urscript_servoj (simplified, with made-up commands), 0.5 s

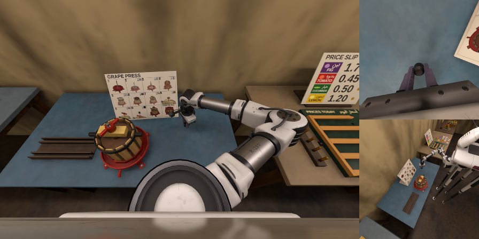R joints 62 90 -108 116 -99 74 -65, 665 -39 826, 1 0 -100, 86 50 0, 25. Torso joints 686. Base. Head 0 54. Camera 242 0 1467, 58 0 -81, 0 -100 0
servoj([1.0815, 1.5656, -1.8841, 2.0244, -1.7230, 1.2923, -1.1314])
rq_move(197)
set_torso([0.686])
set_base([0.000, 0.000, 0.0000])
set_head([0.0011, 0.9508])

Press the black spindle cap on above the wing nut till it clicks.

servoj([0.9578, 1.6638, -1.6888, 2.3029, -1.5815, 1.4249, -0.7572])
rq_move(255)
set_torso([0.684])
